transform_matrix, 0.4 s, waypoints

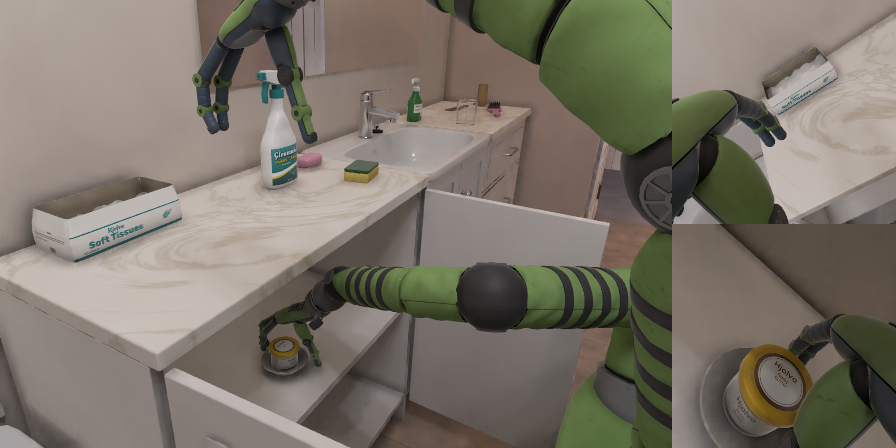R 763 -26 483, 11 -5 -99, 98 18 10, 118, tips 15 -28 140, 23 110 144, 6 110 144. L 554 281 1092, 0 0 -100, -100 0 0, 118, tips 15 27 141, 23 -110 144, 6 -110 144. Camera 177 723 1206, 49 -79 -38, -85 -53 0
right matrix: -0.174 0.979 0.108 0.763 0.982 0.180 -0.049 -0.026 -0.068 0.097 -0.993 0.483; gripper: 0.118; thumb: 0.015 -0.028 0.140; index: 0.023 0.110 0.144; middle: 0.006 0.110 0.144
left matrix: 0.000 -1.000 -0.002 0.554 -1.000 0.000 -0.001 0.281 0.001 0.002 -1.000 1.092; gripper: 0.118; thumb: 0.015 0.027 0.141; index: 0.023 -0.110 0.144; middle: 0.006 -0.110 0.144

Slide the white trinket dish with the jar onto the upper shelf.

right matrix: -0.174 0.979 0.107 0.768 0.982 0.180 -0.050 -0.104 -0.068 0.097 -0.993 0.492; thumb: 0.015 -0.028 0.141
left matrix: 0.000 -1.000 -0.001 0.554 -1.000 0.000 0.000 0.282 0.000 0.001 -1.000 1.092
